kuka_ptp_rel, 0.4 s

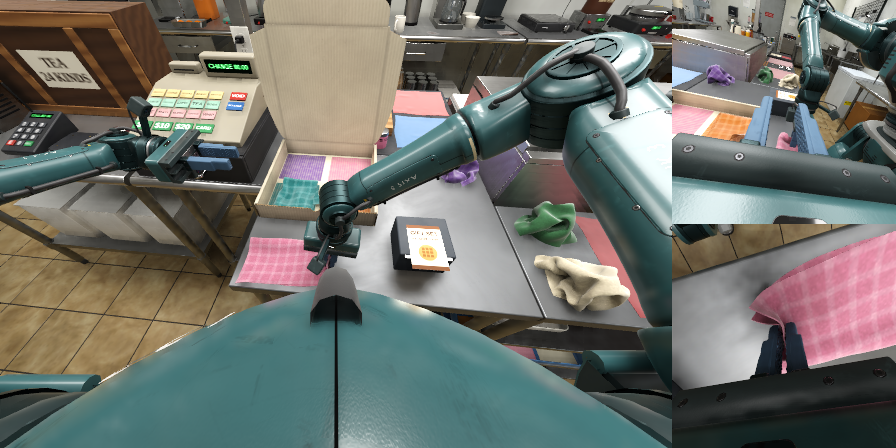R joints 100 7 -125 104 -90 50 -78, 366 18 14, 2 10 -99, 13 99 10, 7. L joints 83 62 -102 82 4 76 -108, 467 207 235, -10 -100 0, -100 10 0, 28. Torso joints 434. Base. Head 0 52. Camera 104 0 494, 62 0 -79, 0 -100 0

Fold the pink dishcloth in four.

R: PTP_REL {A1 -0.06, A2 -0.25, A3 0.15, A4 -0.25, A5 0.04, A6 0.04, A7 0.04}
R: GRIP(1.8)
